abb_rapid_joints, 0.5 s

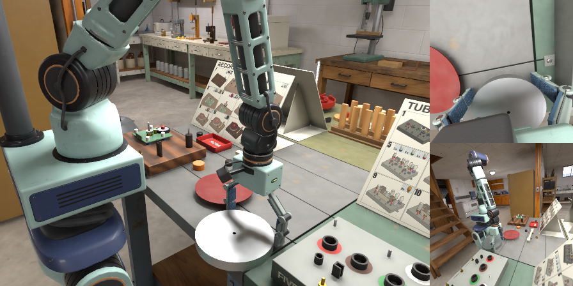R joints 52 39 14 131 -36 14 -10, 306 -219 3, 1 1 -100, 8 -100 -1, 138. Torso joints 440. Base. Camera -134 -642 487, 56 73 -40, 79 -61 0
MoveAbsJ [51.9,38.6,14.1,130.6,-35.5,14.0,-10.4], vmax, fine, tool0;
g_MoveTo 138.0;
Set_torso [439.9];
Set_base [0.0,0.0,0.0];

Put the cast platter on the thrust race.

MoveAbsJ [52.3,37.9,13.0,132.3,-36.6,13.3,-11.3], vmax, fine, tool0;
Set_base [0.0,-0.1,0.0];
